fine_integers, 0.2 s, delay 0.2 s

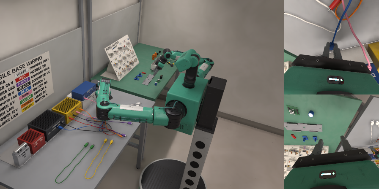R 435 -466 173, 39 13 -91, -32 95 0, 60. L 688 16 57, 25 -18 -95, 59 81 0, 14. Base. Camera -150 1436 1178, 28 -80 -53, -92 -39 9
43538,-46601,17337,-4466,26872,963,6030,68824,1635,5736,8875,27021,-1366,1390,0,0,0

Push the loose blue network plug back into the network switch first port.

43555,-46589,17393,-4467,26870,950,6030,70275,5037,12213,2001,28087,-314,18,3,0,0
